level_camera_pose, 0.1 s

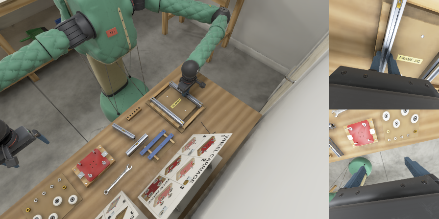R -481 698 210, 0 100 0, -67 0 -74, 110. L 137 928 639, 0 100 -1, -68 -1 -73, 20. Base. Camera 974, 1 87 49, 100 -2 0
R380674302500600500433500426110 L534732410500600499432499427020 B500500500

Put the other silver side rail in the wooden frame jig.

L535732410500600500432500427040
